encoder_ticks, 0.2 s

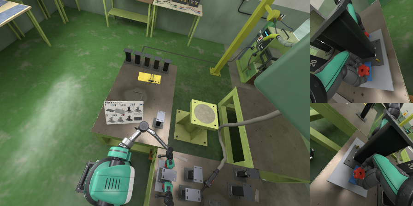R joints 102 28 -80 88 99 -62 -31, 567 39 65, 0 -1 -100, 6 100 -1, 18, tips 14 23 124, 16 68 125, 6 44 67, -10 40 59, -21 40 54. L joints 124 66 -108 102 116 -52 -40, 571 213 65, 0 1 -100, -41 91 1, 19, tips 16 -23 124, 16 -69 124, 6 -44 66, -10 -40 59, -21 -40 54. Torso joints 79. Base. Camera 278 17 1475, 3 54 -84, 98 16 14
3211,2366,1132,3055,3177,1339,1697,18,14,23,124,16,68,125,6,44,67,-10,40,59,-21,40,54,3462,2795,821,3205,3372,1451,1593,19,16,-23,124,16,-69,124,6,-44,66,-10,-40,59,-21,-40,54,79,0,0,2048

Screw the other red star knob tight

3246,2411,1075,3182,2959,1416,2136,3,16,36,121,17,58,122,6,44,64,-10,41,57,-21,41,53,3399,2714,889,3067,3501,1272,1258,3,15,-36,122,17,-57,122,6,-44,63,-10,-41,58,-21,-41,52,79,0,0,2048
